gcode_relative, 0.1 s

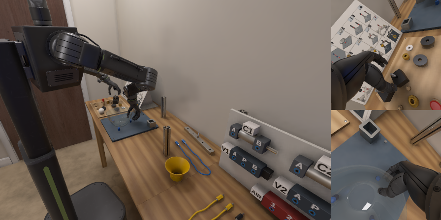R 415 -7 51, -49 16 -86, 83 -21 -51, 26, tips 13 20 105, 18 58 105, 4 59 105, -11 59 102, -23 61 92. L 525 381 89, 0 0 -100, -73 69 0, 60, tips 13 -3 105, 20 -76 106, 5 -76 106, -8 -34 55, -18 -33 50. Base. Camera -139 -853 590, 65 62 -44, 69 -72 2

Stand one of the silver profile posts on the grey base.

T1 G91 G1 X2.8 Y-1.7 Z8.3
T2 G91 G1 X0.0 Y0.0 Z0.0 A0.0 B0.0 C0.0 S60.4
